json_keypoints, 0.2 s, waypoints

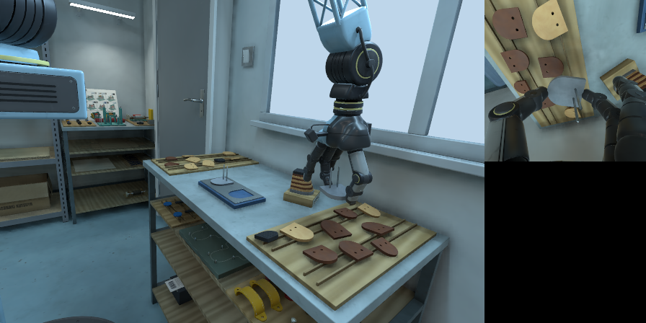R 670 -304 108, 11 0 -99, 32 95 4, 61, tips 0 -44 176, 30 95 176, 0 41 178, -30 95 176. Base. Camera 134 -631 307, 57 78 -25, 81 -58 7
{"arm": {"points": [656.1, -304.1, 227.3, 657.1, -342.1, 106.5, 682.8, -264.9, 109.8], "thumb": [0.0, -43.8, 175.9], "index": [30.3, 94.6, 176.0], "middle": [0.0, 40.9, 178.0], "ring": [-30.3, 94.8, 176.3]}, "base": [0.0, 0.0, 0.000]}

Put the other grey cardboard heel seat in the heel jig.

{"arm": {"points": [623.6, -294.2, 233.6, 623.3, -325.0, 112.9, 649.6, -263.7, 115.6], "thumb": [0.0, -35.2, 174.9], "index": [30.3, 94.8, 175.7], "middle": [0.0, 28.2, 176.0], "ring": [-30.3, 94.4, 176.5]}}
